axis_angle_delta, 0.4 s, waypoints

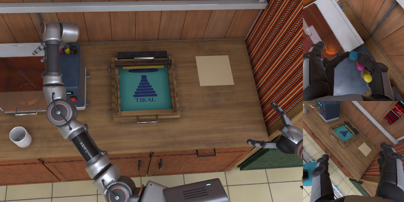R 418 -136 571, 49 65 -58, 87 -30 40, 126, tips 0 -75 145, 23 74 147, 0 74 147, -23 74 147. L 572 821 319, 6 59 -81, 98 -20 -7, 16, tips 0 18 144, 23 -78 145, 0 -15 146, -23 -78 145. Base. Camera -94 160 1561, 42 9 -90, 34 -94 6

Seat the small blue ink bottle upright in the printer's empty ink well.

right position: 0.0 0.0 0.0
left position: 0.1 0.0 -0.8; rotation: 0.33 -0.78 -0.53 0.2; gripper: 0.1; thumb: 0.0 -1.4 -0.6; index: 0.0 0.0 0.0; middle: 0.0 2.1 -1.0; ring: 0.0 0.0 0.0
base: 0.0 0.0 0.0
